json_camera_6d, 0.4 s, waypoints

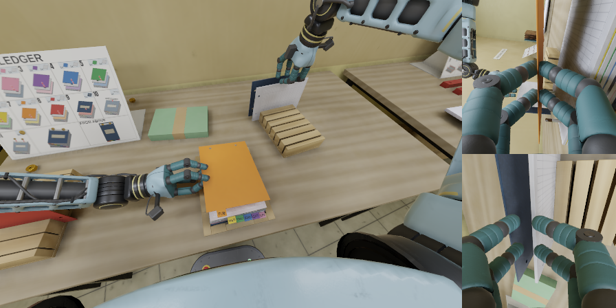R 191 -255 529, -11 32 94, 31 91 -28, 12, tips 18 -27 131, 19 1 127, -19 2 127, -19 -26 132. L -71 53 402, 97 -18 14, 2 68 74, 0, tips 18 5 130, 19 -6 130, -19 -5 130, -19 6 130. Base. Camera 446, 0 -59 -80
{"right": {"position": [0.191, -0.255, 0.529], "rotation": [0.944, -0.264, 0.198, 0.312, 0.909, -0.276], "gripper": 0.012, "thumb": [0.018, -0.027, 0.131], "index": [0.019, 0.001, 0.127], "middle": [-0.019, 0.002, 0.127], "ring": [-0.019, -0.026, 0.132]}, "left": {"position": [-0.071, 0.053, 0.402], "rotation": [0.226, 0.714, -0.663, 0.024, 0.676, 0.736], "gripper": 0.000, "thumb": [0.018, 0.005, 0.130], "index": [0.019, -0.006, 0.130], "middle": [-0.019, -0.005, 0.130], "ring": [-0.019, 0.006, 0.130]}, "base": [0.000, 0.000, 0.000]}

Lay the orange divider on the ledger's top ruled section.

{"right": {"position": [0.190, -0.255, 0.529], "rotation": [0.944, -0.264, 0.198, 0.312, 0.909, -0.276], "gripper": 0.013, "thumb": [0.018, -0.028, 0.132], "index": [0.019, 0.001, 0.128], "middle": [-0.019, 0.002, 0.127], "ring": [-0.019, -0.026, 0.132]}, "left": {"position": [-0.071, 0.053, 0.402], "rotation": [0.225, 0.714, -0.663, 0.025, 0.676, 0.736], "gripper": 0.000, "thumb": [0.018, -0.016, 0.117], "index": [0.019, 0.027, 0.105], "middle": [-0.019, 0.028, 0.105], "ring": [-0.019, -0.025, 0.107]}, "base": [0.000, 0.000, -0.001]}
